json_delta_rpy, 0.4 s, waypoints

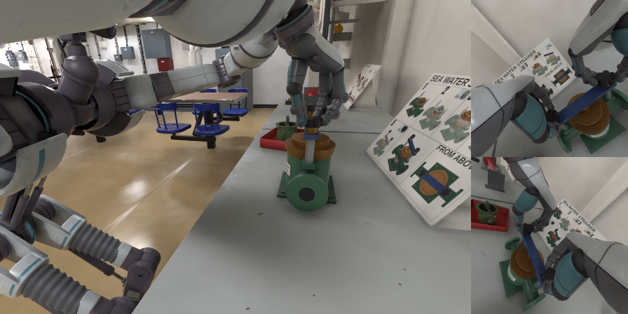R 696 -61 211, -1 0 -100, 89 46 -1, 28, tips 18 32 152, 30 79 154, 6 81 154. L 736 94 211, 1 1 -100, -95 31 -1, 29, tips 28 -29 153, 31 -81 156, 5 -76 154. Camera 574 -557 323, -8 92 -38, 100 7 -4

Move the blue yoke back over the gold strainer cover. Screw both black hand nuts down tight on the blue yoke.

{"right": {"position": {"x": 0.7, "y": -5.1, "z": -1.0}, "rotation": {"roll": -0.2, "pitch": -0.3, "yaw": -42.9}, "grip": 0.11, "thumb": {"thumb_x": 8.4, "thumb_y": 35.1, "thumb_z": -12.1}, "index": {"index_x": -1.4, "index_y": -25.7, "index_z": -9.7}, "middle": {"middle_x": 0.6, "middle_y": -16.3, "middle_z": -6.3}}, "left": {"position": {"x": -3.7, "y": -0.7, "z": -0.6}, "rotation": {"roll": -0.3, "pitch": 0.7, "yaw": -43.3}, "grip": 0.08, "thumb": {"thumb_x": -7.7, "thumb_y": -27.3, "thumb_z": -7.8}, "index": {"index_x": -1.6, "index_y": 29.4, "index_z": -10.3}, "middle": {"middle_x": 1.1, "middle_y": 12.7, "middle_z": -6.0}}}
